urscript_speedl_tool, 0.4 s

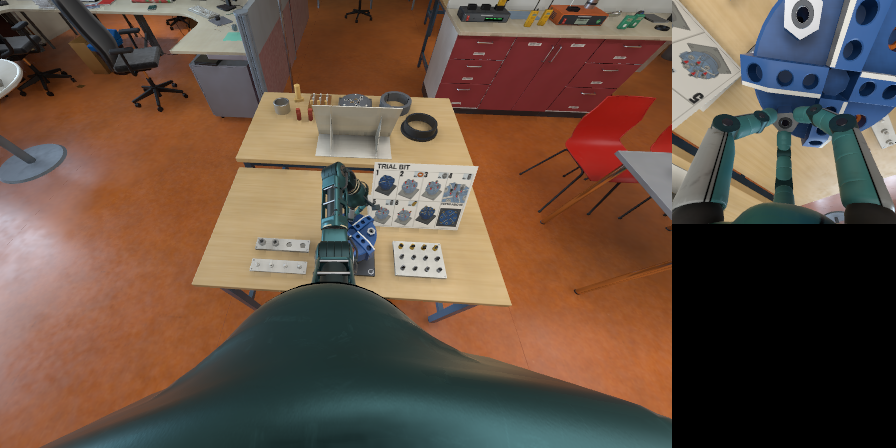R 65 719 496, 0 100 0, -95 1 -32, 22, tips 0 -18 152, 18 11 152, -17 10 151. Camera 917, 0 85 53, 100 0 0

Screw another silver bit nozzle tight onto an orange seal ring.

speedl(in_tool([0.001, 0.001, 0.000, -0.01, 0.02, 0.69]), a=5)
rq_move(241)
set_thumb([0.000, 0.000, 0.000])
set_index([0.004, -0.003, 0.002])
set_middle([0.000, -0.003, 0.000])
